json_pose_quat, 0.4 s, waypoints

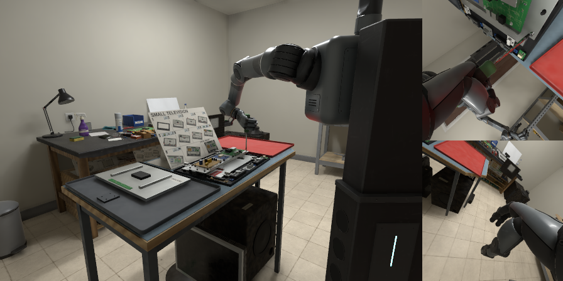R 469 -516 183, 0 0 -100, 84 54 0, 63, tips 16 7 123, 27 86 125, 6 86 125, -16 86 121. L 540 210 174, -7 -97 -22, 94 -14 31, 0, tips 23 -35 94, 24 -41 68, 6 -39 66, -13 -39 60. Base. Camera -683 453 370, 98 1 -22, 1 -100 -1
{"right": {"position": [0.469, -0.516, 0.183], "rotation": [0.000, 0.477, 0.879, 0.000], "gripper": 0.063, "thumb": [0.016, 0.007, 0.123], "index": [0.027, 0.086, 0.125], "middle": [0.006, 0.086, 0.125], "ring": [-0.016, 0.086, 0.121]}, "left": {"position": [0.540, 0.210, 0.174], "rotation": [0.495, 0.649, 0.433, -0.383], "gripper": 0.000, "thumb": [0.023, -0.035, 0.094], "index": [0.024, -0.041, 0.068], "middle": [0.006, -0.039, 0.066], "ring": [-0.013, -0.039, 0.060]}, "base": [0.000, 0.000, 0.000]}

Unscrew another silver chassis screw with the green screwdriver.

{"right": {"position": [0.470, -0.516, 0.183], "gripper": 0.062, "thumb": [0.017, 0.008, 0.123], "index": [0.027, 0.085, 0.125], "middle": [0.006, 0.087, 0.125]}, "left": {"position": [0.542, 0.208, 0.171], "rotation": [0.498, 0.647, 0.430, -0.385], "thumb": [0.023, -0.036, 0.094], "index": [0.024, -0.041, 0.066], "middle": [0.006, -0.042, 0.064], "ring": [-0.013, -0.034, 0.057]}}
